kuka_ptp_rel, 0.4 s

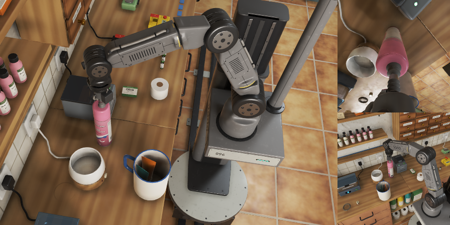R joints 87 24 19 84 -8 74 58, 209 -483 216, 0 0 -100, -82 58 0, 40. Torso joints 480. Camera 902 -267 1169, -59 0 -80, -12 99 9

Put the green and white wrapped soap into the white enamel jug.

PTP_REL {A1 4.28, A2 -7.55, A3 -0.93, A4 6.54, A5 0.64, A6 -3.02, A7 -9.57}
